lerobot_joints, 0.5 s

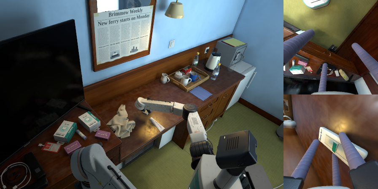R joints 150 97 23 82 2 117 99, 372 -869 31, -33 -63 -70, -61 71 -35, 65. L joints 152 22 52 71 10 -129 82, 574 148 481, 0 0 -100, 0 100 0, 116. Torso joints 648. Camera 453 425 1205, 0 -78 -62, -99 -7 9
{"right_j1.pos": 149.5, "right_j2.pos": 97.5, "right_j3.pos": 22.8, "right_j4.pos": 82.1, "right_j5.pos": 2.0, "right_j6.pos": 117.3, "right_j7.pos": 98.5, "right_grip.pos": 56, "left_j1.pos": 151.7, "left_j2.pos": 21.5, "left_j3.pos": 51.5, "left_j4.pos": 71.2, "left_j5.pos": 10.4, "left_j6.pos": -129.0, "left_j7.pos": 82.3, "left_grip.pos": 100, "t1.pos": 648.4}

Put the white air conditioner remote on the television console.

{"right_j1.pos": 145.3, "right_j2.pos": 99.2, "right_j3.pos": 32.9, "right_j4.pos": 85.6, "right_j5.pos": -5.0, "right_j6.pos": 125.7, "right_j7.pos": 90.8, "right_grip.pos": 35, "left_j1.pos": 151.8, "left_j2.pos": 21.6, "left_j3.pos": 51.5, "left_j4.pos": 71.3, "left_j5.pos": 10.4, "left_j6.pos": -129.1, "left_j7.pos": 82.2, "left_grip.pos": 100, "t1.pos": 648.2}
